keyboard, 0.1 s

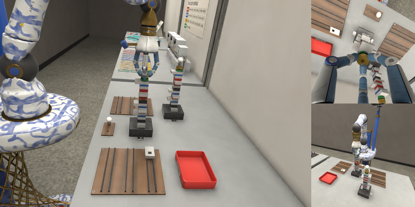R -17 248 775, 1 100 0, 4 0 100, 22, tips 0 -20 145, 16 10 145, -16 9 145. Base. Camera 513, 4 43 90, 99 -10 0

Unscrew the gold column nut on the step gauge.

> q13 x15
